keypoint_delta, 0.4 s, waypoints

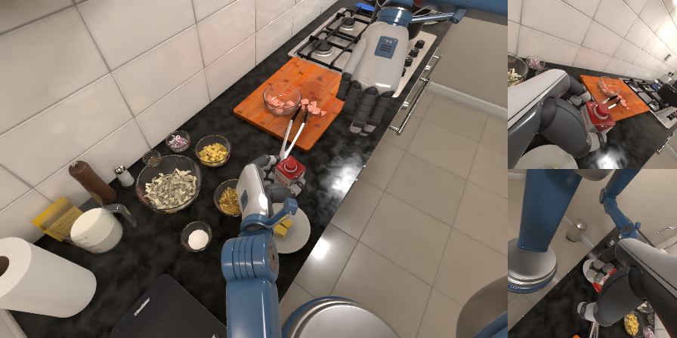R 263 440 458, -2 100 1, -39 0 -92, 55, tips 21 28 177, 34 105 178, 9 105 178, -14 57 94, -31 55 84. L 88 547 366, 68 46 57, 64 0 -77, 48, tips 21 -31 176, 30 -100 178, 5 -100 178, -18 -100 172, -39 -98 155. Camera 693, 0 82 57, 100 0 0

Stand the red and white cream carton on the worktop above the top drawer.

R511491508499499495509499501t500500500i500500500m500500500r500500500l500500500 L433483432489500516507500492t501461489i499521494m501513496r500506499l500500500
